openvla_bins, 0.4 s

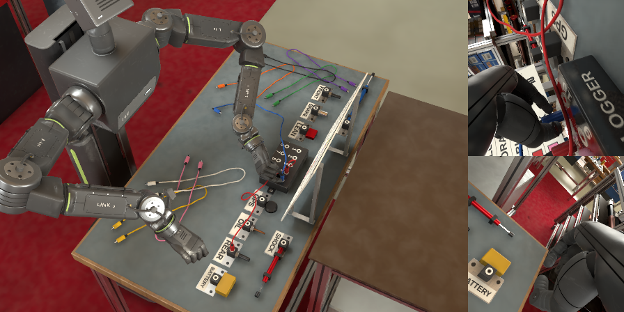R -106 251 1320, 3 62 78, 88 35 -31, 5, tips 15 26 91, 15 52 92, 5 37 62, -8 34 56, -18 32 50. L 146 62 1649, 84 47 27, 22 -76 61, 5, tips 13 -28 104, 13 -55 106, 6 -38 53, -8 -36 47, -18 -35 43. Base. Camera 1381, -3 -63 -78

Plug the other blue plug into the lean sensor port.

128 128 128 128 128 128 16 128 128 128 128 128 128 128 128 128 128 128 128 128 128 128 114 122 125 128 128 128 39 128 130 128 128 128 128 128 128 133 128 130 133 128 129 131 128 128 128
